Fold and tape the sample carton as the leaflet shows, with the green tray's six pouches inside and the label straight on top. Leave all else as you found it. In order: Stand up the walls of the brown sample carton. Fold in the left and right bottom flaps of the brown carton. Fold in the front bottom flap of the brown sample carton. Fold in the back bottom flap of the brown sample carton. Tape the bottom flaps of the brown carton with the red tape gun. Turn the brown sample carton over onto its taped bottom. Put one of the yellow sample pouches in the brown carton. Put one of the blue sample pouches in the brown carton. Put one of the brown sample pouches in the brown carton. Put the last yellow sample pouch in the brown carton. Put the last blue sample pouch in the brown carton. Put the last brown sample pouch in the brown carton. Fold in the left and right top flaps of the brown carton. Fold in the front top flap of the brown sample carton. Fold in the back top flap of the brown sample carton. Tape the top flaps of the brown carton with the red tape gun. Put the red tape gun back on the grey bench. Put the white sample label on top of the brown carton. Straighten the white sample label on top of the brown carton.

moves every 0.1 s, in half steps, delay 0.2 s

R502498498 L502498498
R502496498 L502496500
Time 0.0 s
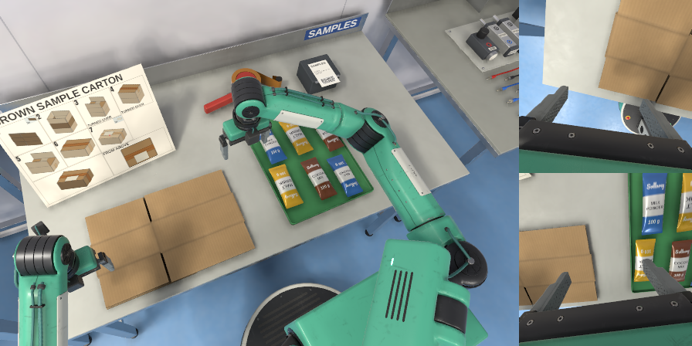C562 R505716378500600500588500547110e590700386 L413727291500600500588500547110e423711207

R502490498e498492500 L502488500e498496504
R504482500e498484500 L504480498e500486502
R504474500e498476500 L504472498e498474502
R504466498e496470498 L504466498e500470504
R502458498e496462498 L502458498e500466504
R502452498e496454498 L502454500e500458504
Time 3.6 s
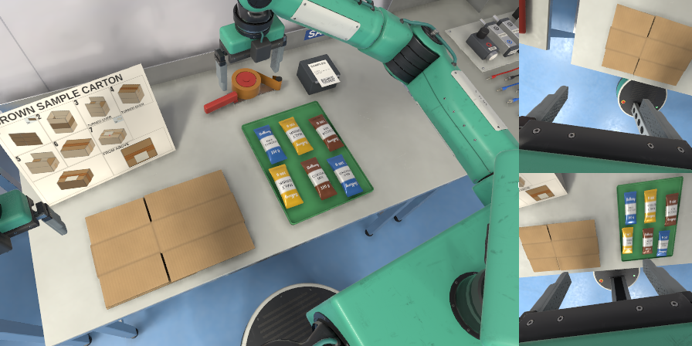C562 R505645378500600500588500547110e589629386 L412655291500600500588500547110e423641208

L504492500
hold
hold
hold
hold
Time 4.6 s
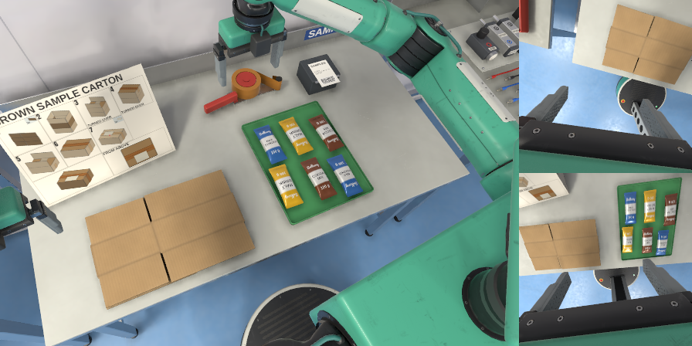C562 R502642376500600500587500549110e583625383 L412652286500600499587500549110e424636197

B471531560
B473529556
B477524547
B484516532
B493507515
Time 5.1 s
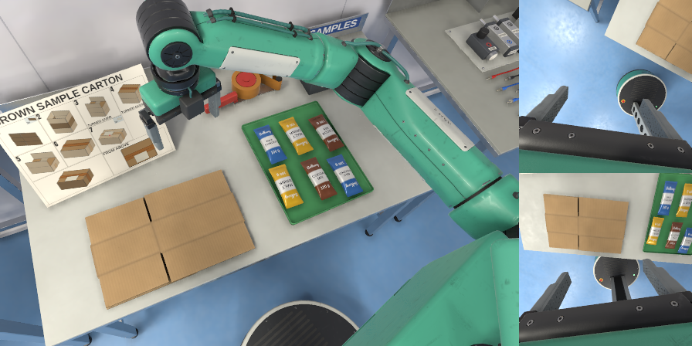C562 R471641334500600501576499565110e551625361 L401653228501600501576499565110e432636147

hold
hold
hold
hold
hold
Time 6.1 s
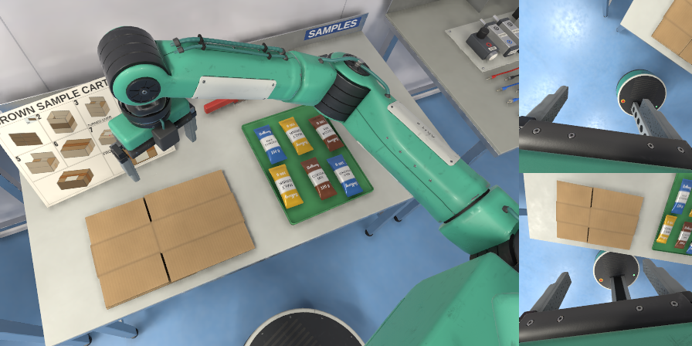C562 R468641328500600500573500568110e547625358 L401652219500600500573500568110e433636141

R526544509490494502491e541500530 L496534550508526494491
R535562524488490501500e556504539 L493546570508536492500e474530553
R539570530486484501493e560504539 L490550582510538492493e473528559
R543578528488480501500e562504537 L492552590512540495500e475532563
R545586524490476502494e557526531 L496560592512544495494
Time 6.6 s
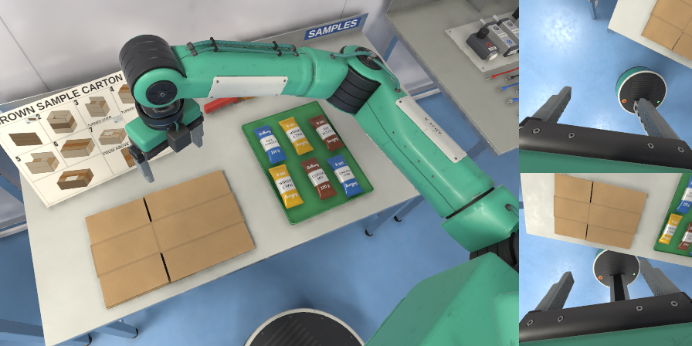C562 R472650330499600495570504571101e555625363 L400659228505600504583494555101e430640147

R547590524490472504500e553550526 L500566596512548495500e486524543
R549594526492470504493e553560522 L501574602514548497493e482550585
R549596528494468504500e549560516 L501576606512548499500e488568598
R547602528494466504494e547558512 L505588610512550499494
R547604530496464504500 L503586606514552501500
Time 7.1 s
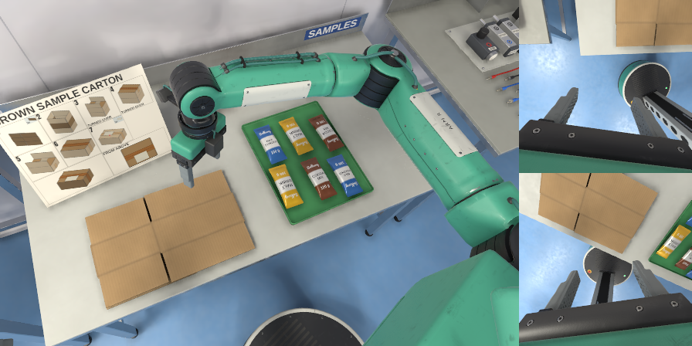C562 R483674338500599485551513585081e572634372 L398676254514598512598485515081e424650165

R547602530500462504493 L505588600514552503493
R547602528502460504500 L512590593512550505500
R543600528502460502494 L514594583510550506494
R543598530504462502500e528534499 L512596579510550508500
R541596530506462502500e526528499 L507596576508550510500
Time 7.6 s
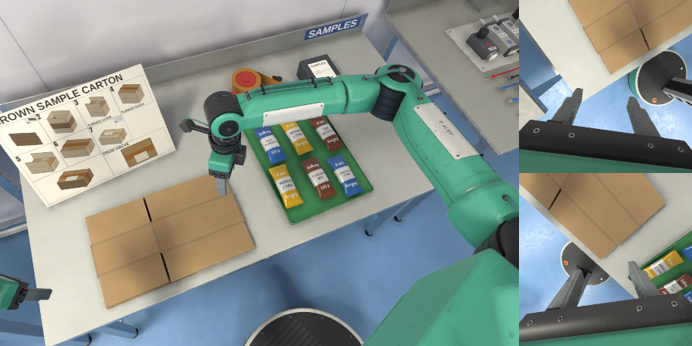C562 R496706347503598483514517598062e587651374 L399704285521597514591486461062e425666194

R539592526508462502500 L505594566505548512500
R535590522510464500500 L504594554503546512500
R527582519512466499500 L498592540501546514500
R519576517514468499503 L491588530501544516503
R513568513516474499500 L487580517499540516500
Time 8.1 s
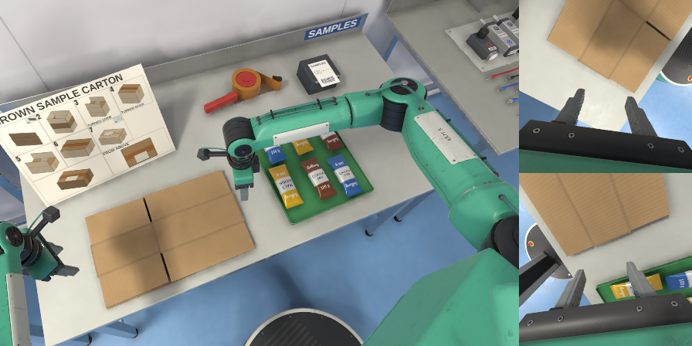C562 R506732354507599491478510597062e592659373 L400731303518598509564495424062e430673215

R508554508516480499495 L488568509497534514495
R506530504510488498500e484504495 L492538502498520508500
L498510498500508504500
hold
hold
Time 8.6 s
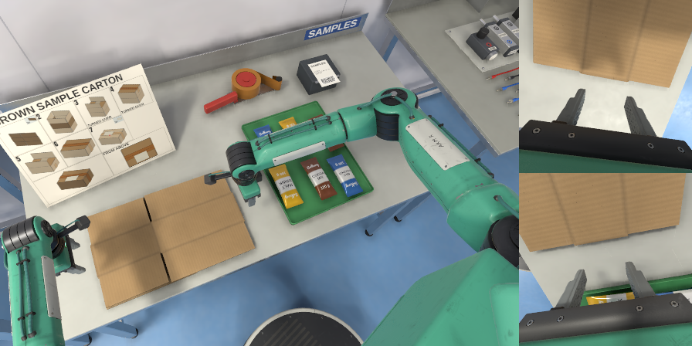C562 R508747357509600504460500592060e591663372 L397748307511599503540499408060e434676224

hold
hold
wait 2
R502498496 L504496496
hold
hold
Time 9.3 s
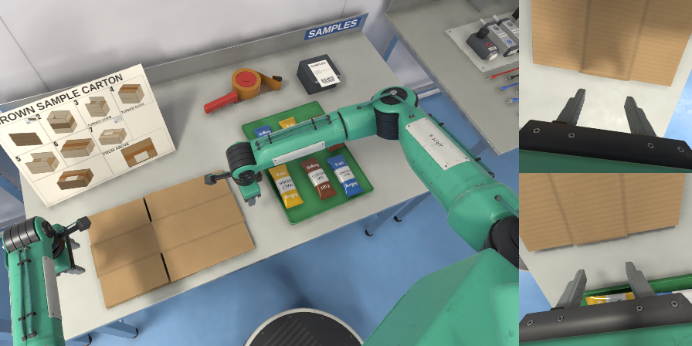C562 R508746357509600504460500592060e590662372 L397748307510599504539500408060e434676223

hold
R500524494 L498520502
R498552490 L494546504500498500500
R498564494 L496558504
R500560498 L500556504
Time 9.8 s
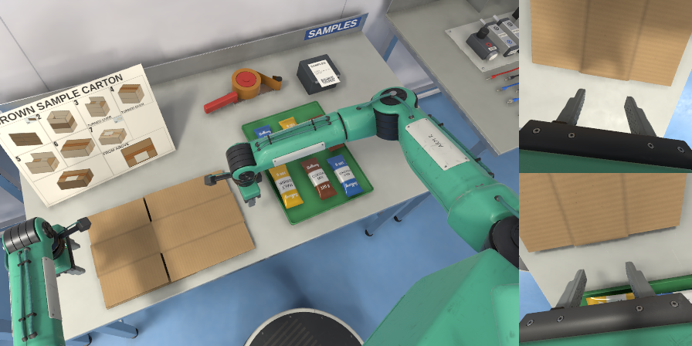C562 R508750356509599504460500592060e589665371 L397751308510599504539500408060e436677226

R500548498502500500500 L504546500
R502534496 L504534498
R496518494500500500500 L506518498
R492508492 L510508500
R488500491 L516500503
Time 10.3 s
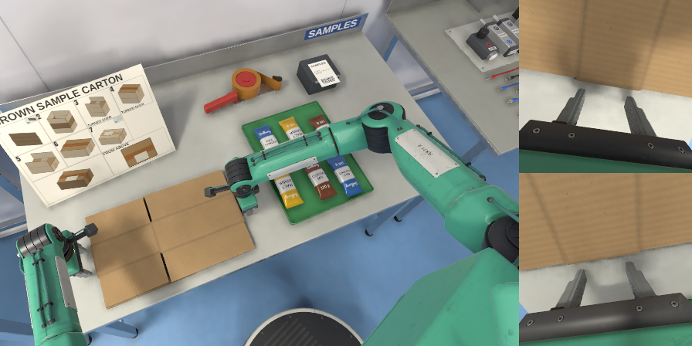C562 R508764355510599504461500592060e586672367 L396764308510599504540499408060e440680232

R488498493 L520500503e502498502
R488496493 L518500503
R490496494 L516498503
R490492494 L514498503
R490486494 L514498505
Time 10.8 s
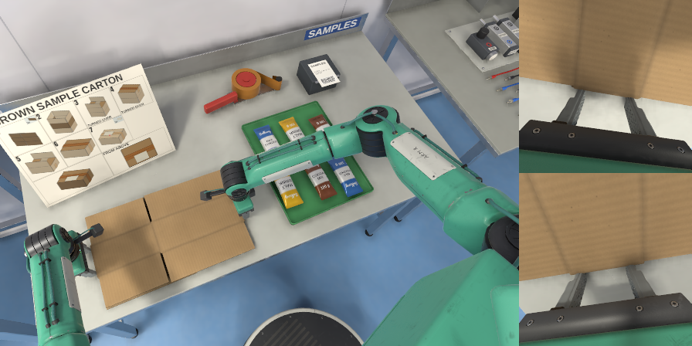C562 R505764354511599504461500592060e583672366 L399765309509600504540500408060e440680230

R490478494
R490470494
R488460491e492480508
R486452489 L514494507
R484446489498500506500 L516490507502500500500
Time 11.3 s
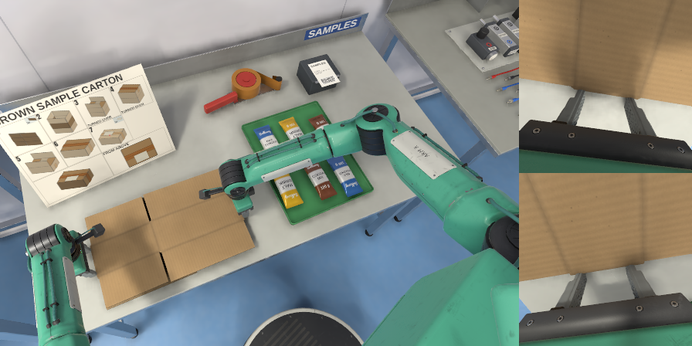C562 R504760354511599505460500592060e583669367 L399765309508600503540500408060e440681230

R484450489498498510500 L518486507500500502500
R488466489 L518488505
hold
R492498494498500504500
hold
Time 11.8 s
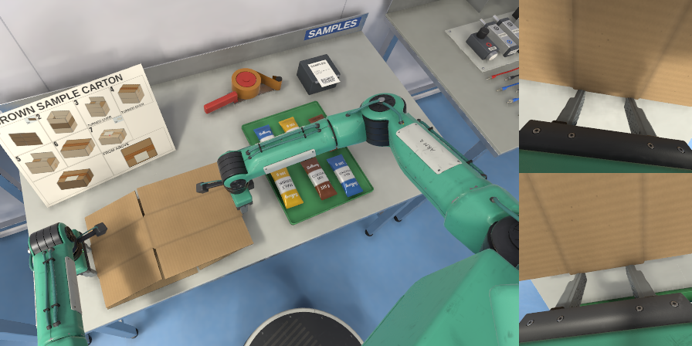C562 R503750353508600504460500592060e585665370 L400763309506600503540500408060e439681228

R492498494
R490494494 L514496507502498498500
R484474499498496506500 L522496507500496502500
R474454505496494510500 L532496507498494504500
R467446511493490514500 L542496508498490504500
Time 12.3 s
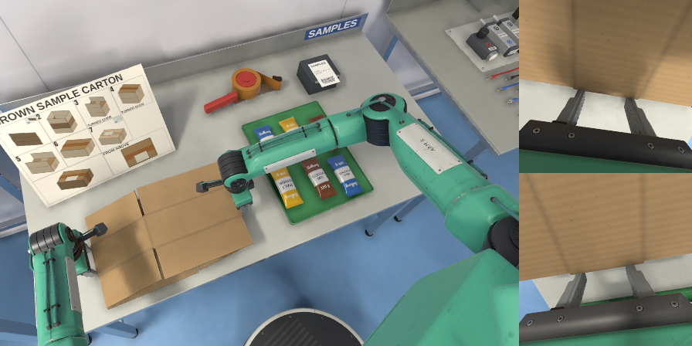C562 R503750353508600504460500592060e585665370 L400763309506600502540500409060e439681228

R465450512493488514500 L552494510500488504500
R463460512496486510500 L560494511502486496500
R459466512496484506500e472480499 L567494513509484484500
R456476506498482504500 L573494513515482475500
R452482502500482504500 L573494515522482467500
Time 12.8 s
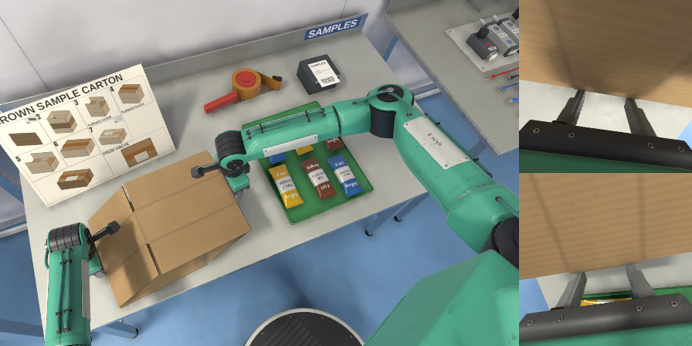C562 R497736358502600501451500587060e585659372 L406763307499600499549500413060e438683224

R456476498500482502500 L556494503528482461500
R459470488500484502500 L552490498532484459500
R457476476500486502500 L546492498532486459500
R457484468500488502500 L540494500534488460500
R459492468502492500500 L530494499534490462500
